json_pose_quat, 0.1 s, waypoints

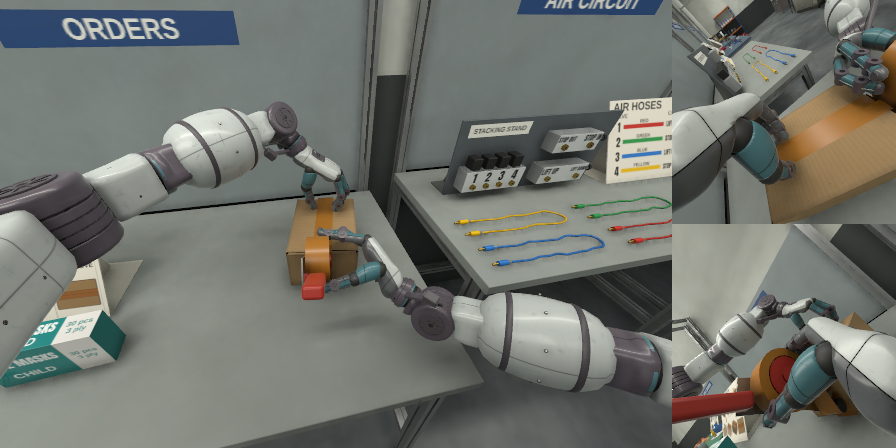R 642 22 157, -2 100 0, 94 2 35, 107, tips 22 -11 153, 28 120 156, 5 113 155. L 873 32 145, 0 0 -100, 2 100 0, 41, tips 21 -27 153, 30 -89 155, 6 -89 154. Base. Head 0 38. Camera 236 0 567, 79 0 -61, 0 -100 0
{"right": {"position": [0.642, 0.022, 0.157], "rotation": [0.410, -0.396, -0.586, -0.576], "gripper": 0.107, "thumb": [0.022, -0.011, 0.153], "index": [0.028, 0.120, 0.156], "middle": [0.005, 0.113, 0.155]}, "left": {"position": [0.873, 0.032, 0.145], "rotation": [0.000, -0.008, -1.000, 0.000], "gripper": 0.041, "thumb": [0.021, -0.027, 0.153], "index": [0.030, -0.089, 0.155], "middle": [0.006, -0.089, 0.154]}, "base": [0.000, 0.000, 0.000], "head": [-0.002, 0.663]}

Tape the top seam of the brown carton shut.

{"right": {"position": [0.654, 0.020, 0.171], "rotation": [0.419, -0.408, -0.578, -0.569], "gripper": 0.091, "thumb": [0.015, 0.023, 0.157], "index": [0.030, 0.111, 0.158], "middle": [0.006, 0.104, 0.154]}, "left": {"position": [0.873, 0.031, 0.133], "rotation": [0.000, -0.008, -1.000, -0.007], "gripper": 0.043, "thumb": [0.021, -0.027, 0.154], "index": [0.030, -0.093, 0.156], "middle": [0.006, -0.088, 0.155]}, "base": [-0.001, 0.000, 0.001], "head": [0.000, 0.663]}
